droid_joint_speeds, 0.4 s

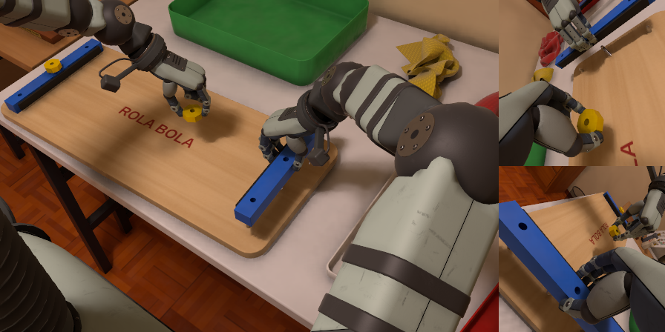R joints 121 1 43 81 1 -38 -76, 492 88 851, 0 0 -100, -11 99 0, 29, tips 13 18 104, 17 59 105, 3 59 105, -11 59 102. L joints 150 32 -9 105 -18 -31 -73, 488 281 867, 0 0 -100, -54 84 0, 17, tips 12 -20 104, 12 -60 106, 5 -38 53, -9 -36 47. Torso joints 603. Base. Camera 39 -258 1485, 49 45 -75, 61 -79 -8

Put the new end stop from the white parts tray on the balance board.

[-0.04, -0.07, 0.01, -0.02, 0.00, 0.06, 0.01, 0.83, 0.000, 0.000, 0.000, 0.000, 0.000, 0.000, 0.000, 0.000, 0.000, 0.000, 0.000, 0.000, 0.00, 0.00, 0.00, 0.00, 0.00, 0.00, 0.00, 0.98, 0.000, 0.000, 0.000, 0.000, 0.000, 0.000, 0.000, 0.000, 0.000, 0.000, 0.000, 0.000, 0.001, 0.000, 0.000, 0.000]
